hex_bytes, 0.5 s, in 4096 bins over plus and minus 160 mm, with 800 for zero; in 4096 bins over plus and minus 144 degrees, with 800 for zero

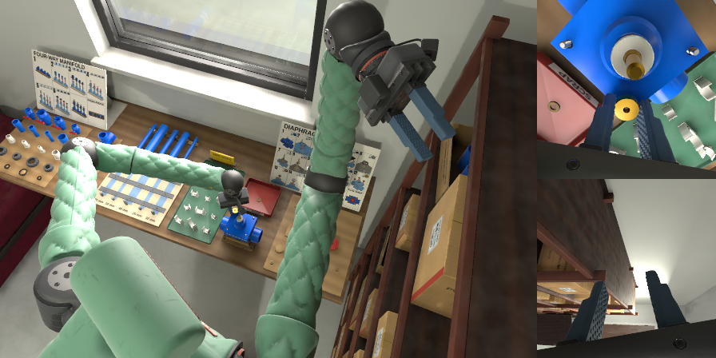R 216 392 314, 41 13 -90, 19 -98 -5, 40. L -123 1366 739, 0 100 0, -97 0 -23, 23. Base. Camera 1482, 1 84 55, 100 -1 0

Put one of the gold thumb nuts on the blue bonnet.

800800800800800800A1C800800800802800B61DC4800800800
